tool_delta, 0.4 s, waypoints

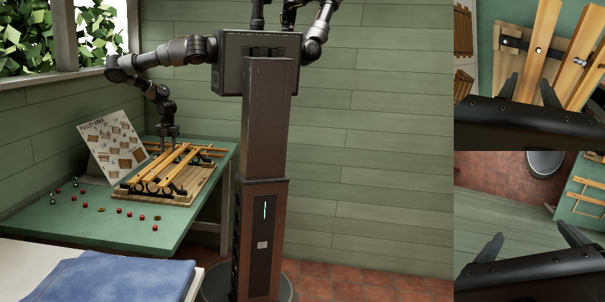R 331 79 2116, 0 100 0, -96 0 -27, 110. L -277 546 1774, 1 100 4, 98 0 -20, 46. Base. Camera 642, 1 30 96, 100 -3 0

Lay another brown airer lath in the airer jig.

R501499500500500500500 L566467463502498457503 B500500500
